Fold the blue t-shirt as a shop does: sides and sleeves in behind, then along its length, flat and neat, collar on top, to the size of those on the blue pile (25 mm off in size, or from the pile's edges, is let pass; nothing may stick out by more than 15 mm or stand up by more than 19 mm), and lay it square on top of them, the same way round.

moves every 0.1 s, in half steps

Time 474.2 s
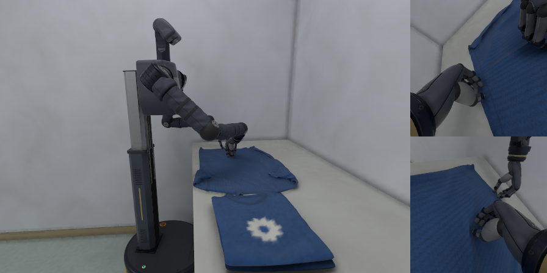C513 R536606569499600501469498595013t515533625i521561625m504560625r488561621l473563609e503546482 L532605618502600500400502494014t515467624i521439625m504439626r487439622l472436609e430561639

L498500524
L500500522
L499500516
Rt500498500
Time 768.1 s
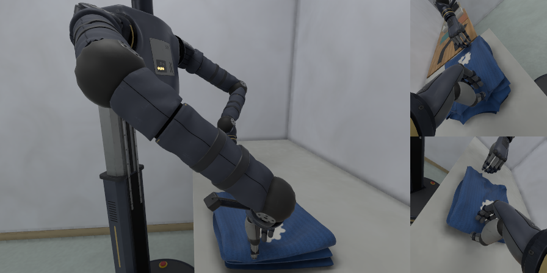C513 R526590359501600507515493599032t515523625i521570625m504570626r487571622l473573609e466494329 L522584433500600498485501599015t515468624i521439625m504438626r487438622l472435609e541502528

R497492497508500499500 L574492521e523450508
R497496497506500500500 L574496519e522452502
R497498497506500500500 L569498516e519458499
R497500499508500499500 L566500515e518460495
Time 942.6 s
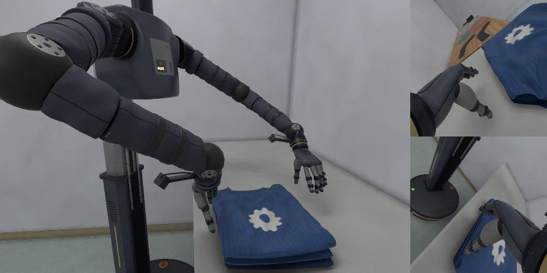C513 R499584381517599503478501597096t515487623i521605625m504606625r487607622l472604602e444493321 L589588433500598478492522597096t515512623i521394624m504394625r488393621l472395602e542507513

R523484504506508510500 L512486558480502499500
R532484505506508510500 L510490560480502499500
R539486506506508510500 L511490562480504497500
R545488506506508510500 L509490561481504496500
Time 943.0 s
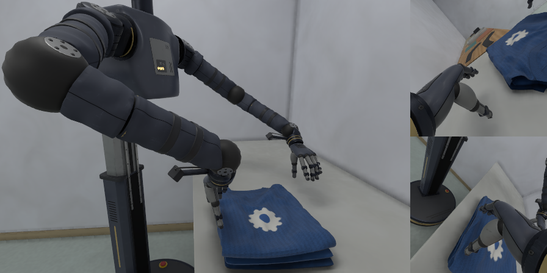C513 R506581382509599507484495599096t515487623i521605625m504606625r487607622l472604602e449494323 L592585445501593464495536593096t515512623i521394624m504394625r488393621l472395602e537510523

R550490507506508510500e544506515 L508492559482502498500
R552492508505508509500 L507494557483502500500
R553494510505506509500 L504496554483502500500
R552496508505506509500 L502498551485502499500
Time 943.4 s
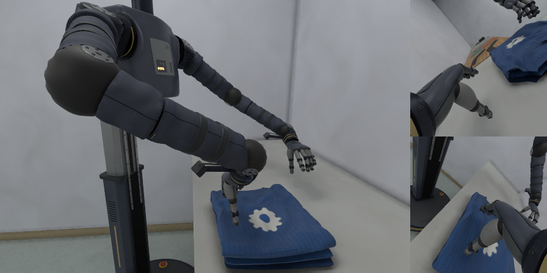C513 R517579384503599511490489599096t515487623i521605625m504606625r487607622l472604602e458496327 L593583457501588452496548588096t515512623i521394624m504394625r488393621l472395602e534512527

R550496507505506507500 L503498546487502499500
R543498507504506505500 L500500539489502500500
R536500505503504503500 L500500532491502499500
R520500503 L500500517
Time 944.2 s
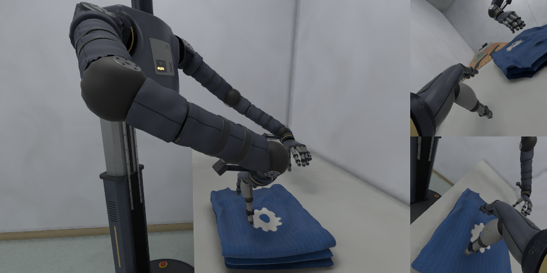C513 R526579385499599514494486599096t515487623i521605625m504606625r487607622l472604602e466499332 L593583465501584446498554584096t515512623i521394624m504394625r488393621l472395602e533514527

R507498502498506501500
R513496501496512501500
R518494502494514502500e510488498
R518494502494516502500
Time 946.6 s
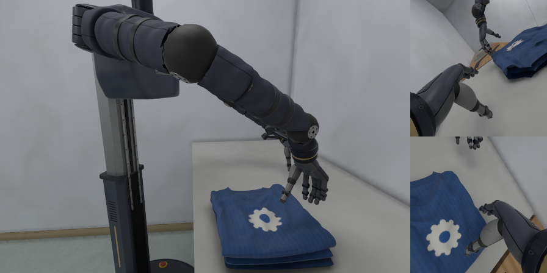C513 R564576387473596493582527550096t515487623i521605625m504606625r487607622l472604602e493485347 L593583465501584446498554584096t515512623i521394624m504394625r488393621l472395602e533514527

R537508503495528508500
R533508502495526508500
R528508500495524508500
R523510500495524508500
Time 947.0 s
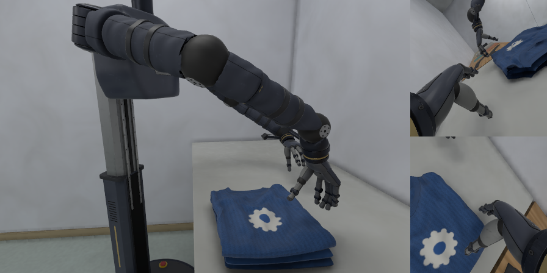C513 R570578388465594495588534532096t515487623i521605625m504606625r487607622l472604602e499487357 L593583465501584446498554584096t515512623i521394624m504394625r488393621l472395602e533514527

R517512500495524508500
R513512501495522508500
R509512501497520508500
R504518500498518507500
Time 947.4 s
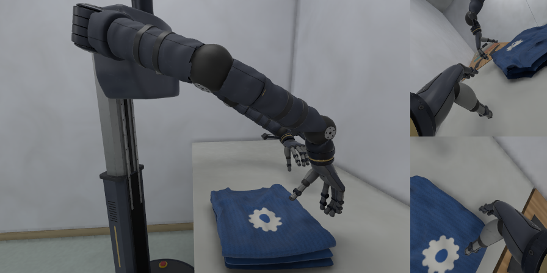C513 R573581388459591499590541517096t515487623i521605625m504606625r487607622l472604602e502489365 L593583465501584446498554584096t515512623i521394624m504394625r488393621l472395602e533514527

R501534497498516505500
R500546500498514505500
R502550499498514505500
R500548500500512504500
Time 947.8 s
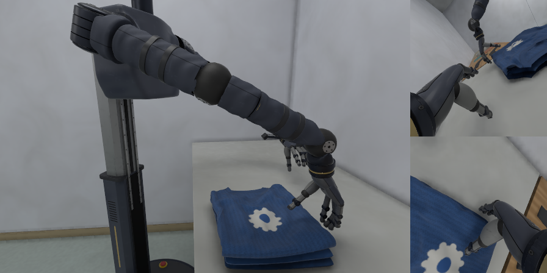C513 R573590388455589503589545506096t515487623i521605625m504606625r487607622l472604602e503497376 L593583465501584446498554584096t515512623i521394624m504394625r488393621l472395602e533513527

R496532500
hold
hold
hold
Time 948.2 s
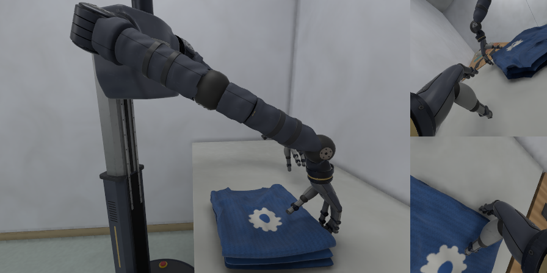C513 R572593388454589504589545505096t515487623i521605625m504606625r487607622l472604602e503501383 L593583465501584446498554584096t515512623i521394624m504394625r488393621l472395602e533513527

hold
hold
R496500501
R494500500
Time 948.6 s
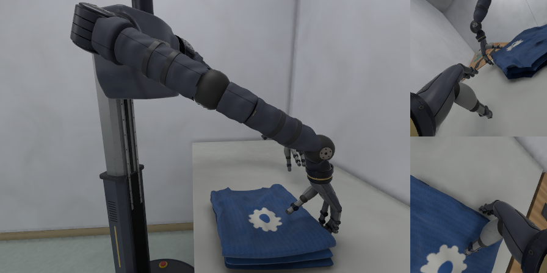C513 R572593388455589504589545505096t515487623i521605625m504606625r487607622l472604602e503500381 L593583465501584446498554584096t515512623i521394624m504394625r488393621l472395602e533514527

R490500497
R489498498e493500464
R487498499e491502465
R487498501e492498469
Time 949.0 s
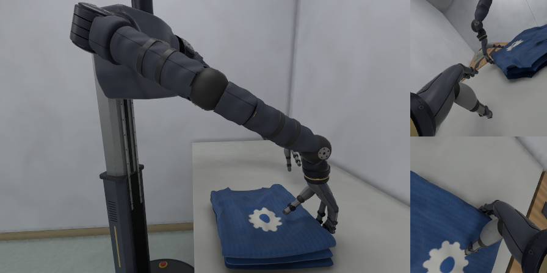C513 R569593388455589504589545505096t515487623i521605625m504606625r487607622l472604602e501500374 L593583465501584446498554584096t515512623i521394624m504394625r488393621l472395602e533514527

R487498499
R487498499
R487496499
R487492499
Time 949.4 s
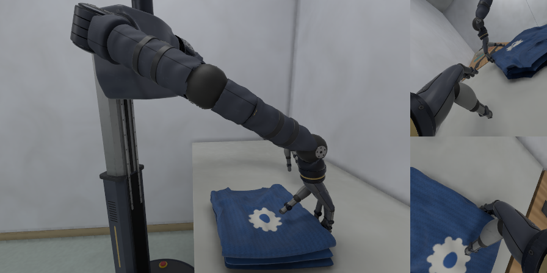C513 R567592387455589504589545505096t515487623i521605624m504606625r487607622l472604602e500499368 L593583465501584446498554584096t515512623i521394624m504394625r488393621l472395602e533514527

R489490498
R489490500
R489492500
R487494501
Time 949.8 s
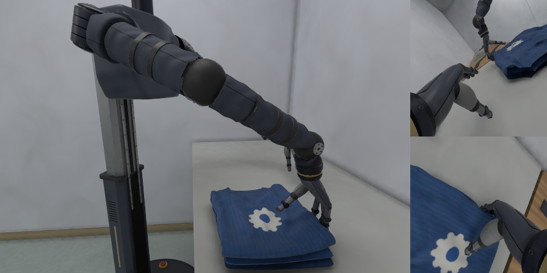C513 R565590387455589504589545505096t515487623i521605624m504607625r487607622l472604602e499496363 L593583465501584446498554584096t515512623i521394624m504394625r488393621l472395602e533514527

R487496499
R487498499m500499500
R489498500
R491500499m500498500
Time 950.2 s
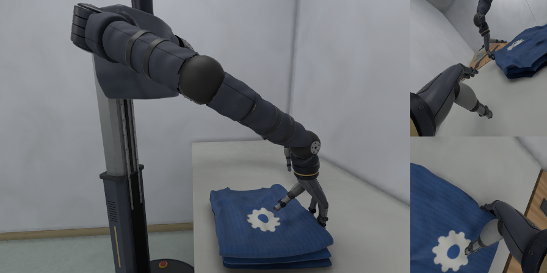C513 R562590387455589504589545505096t515487623i521605624m504608625r487607622l472604602e497495360 L593583465501584446498554584096t515512623i521394624m504394625r488393621l472395602e533514527

R494500500i501502499
Rm500497500
Rm500497501
Rm500497501
hold
R502502499i500505498m500497501
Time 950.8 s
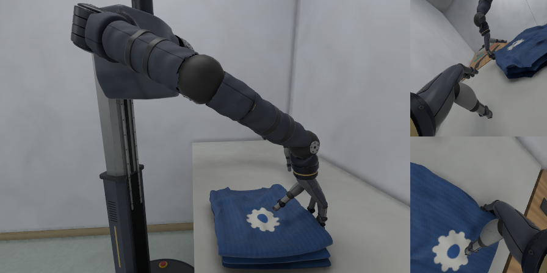C513 R562590387455589504589545505096t515487623i521603625m504607625r487607622l472604602e497495359 L593583465501584446498554584096t515512623i521394624m504394625r488393621l472395602e533514527

R506502500
R511502500t500501500m500497501
R515502501i500502499
R520502501
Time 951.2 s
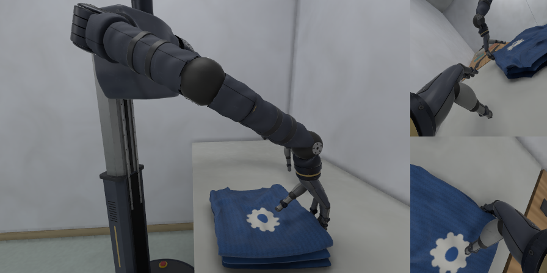C513 R564590387455589504589545505096t515488623i521604625m504604626r487607622l472604602e498496363 L593583465501584446498554584096t515512623i521394624m504394625r488393621l472395602e533514527

R520502503m500502499
R521504505i500503499
R524504508
R523504510m500501500
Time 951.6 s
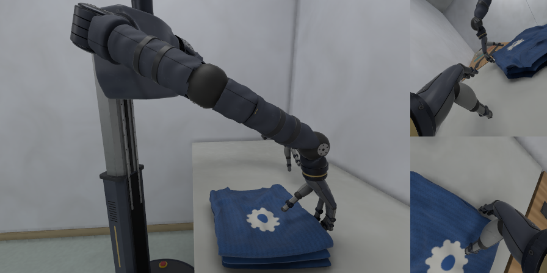C513 R569591388454589504589545505096t515488623i521604625m504606625r487607622l472604602e501499371 L593583465501584446498554584096t515512623i521394624m504394625r488393621l472395602e533514527

R518504512
R508504514
R502504516
R498502518
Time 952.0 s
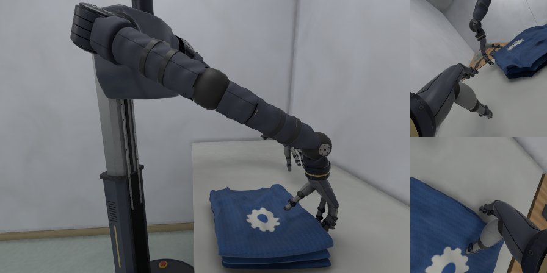C513 R571592391454589504589545505096t515488623i521604625m504606625r487607622l472604602e502500378 L593583465501584446498554584096t515512623i521394624m504394625r488393621l472395602e533514527

R500502522
R500500522e499508509
R499500526e497510510
R497502525e500506506
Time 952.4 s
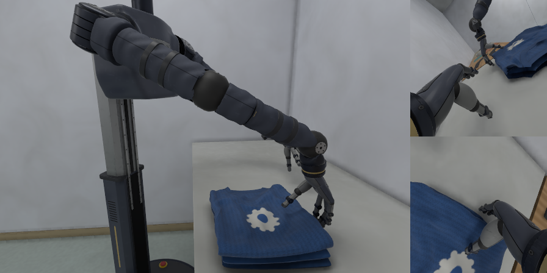C513 R571592395454589504589545505096t515488623i521604625m504606625r487607622l472604602e502501379 L593583465501584446498554584096t515512623i521394624m504394625r488393621l472395602e533514527

R497502527e501502508
R499500524e503502507
R499498524
R498500522
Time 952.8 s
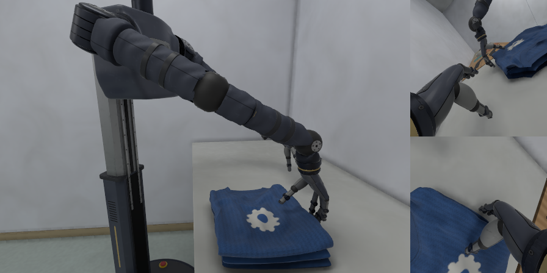C513 R571592401454589504589545505096t515488623i521604625m504606625r487607622l472604602e502502381 L593583465501584446498554584096t515512623i521394624m504394625r488393621l472395602e533514527

R499500520
R499500513
hold
hold
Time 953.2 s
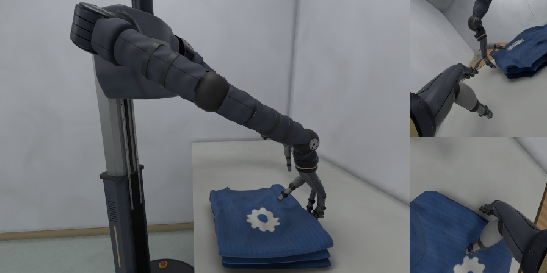C513 R571592404455589504589545505096t515488623i521604625m504606625r487607622l472604602e502502382 L593583465501584446498554584096t515512623i521394624m504394625r488393621l472395602e533514527

R500500500
hold
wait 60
R496500501
R492500501
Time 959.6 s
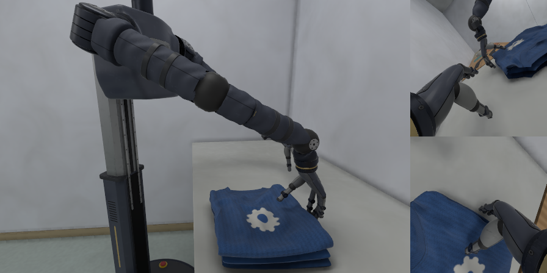C513 R570593405455589504589545505096t515488623i521604625m504606625r487607622l472604602e502502382 L593583465501584446498554584096t515512623i521394624m504394625r488393621l472395602e533514527

R489498500
R489498500e491508482
R488500502e490510485
R485500501e495504481
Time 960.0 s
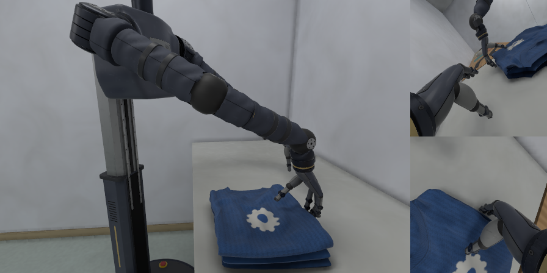C513 R568592405455589504589545505096t515488623i521604625m504606625r487607622l472604602e501503378 L593583465501584446498554584096t515512623i521394624m504394625r488393621l472395602e533513527

R487498501
R489496498
R489492500
R489490498
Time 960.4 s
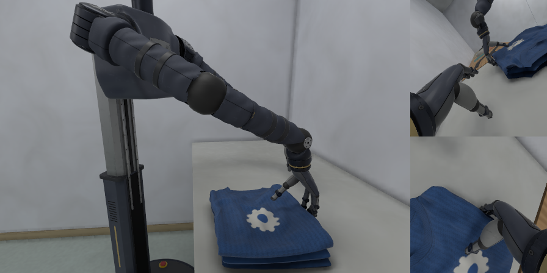C513 R566592405455589504589545505096t515488623i521604625m504606625r487607622l472604602e500502373 L593583465501584446498554584096t515512623i521394624m504394625r488393621l472395602e533514527

R487490499
R487490499
R489492498
R489494500
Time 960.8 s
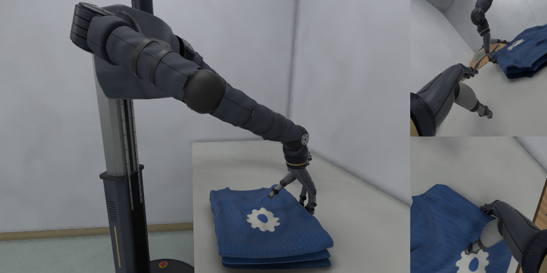C513 R563589405455589504589545505096t515488623i521605625m504606625r487607622l472604602e498501368 L593583465501584446498554584096t515512623i521394624m504394625r488393621l472395602e533514527

R489496500
R489496500
R489498498
R491498499
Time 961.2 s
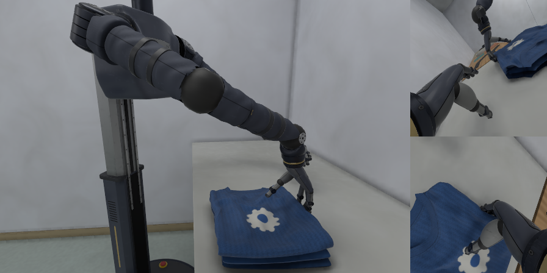C513 R561589404455589504589545505096t515488623i521605625m504606625r487607622l472604602e497501365 L593583465501584446498554584096t515512623i521394624m504394625r488393621l472395602e533514527

hold
hold
hold
hold
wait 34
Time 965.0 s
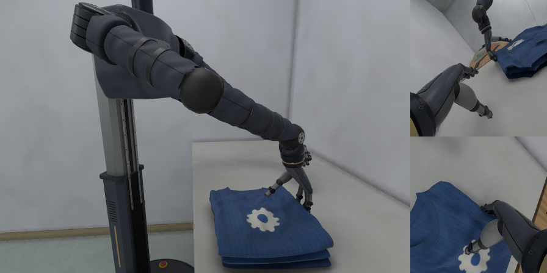C513 R561589405455589504589545505096t515488623i521605625m504606625r487607622l472604602e497501365 L593583465501584446498554584096t515512623i521394624m504394625r488393621l472395602e533514527

R504502500
R509504501
R511506502
R513506501
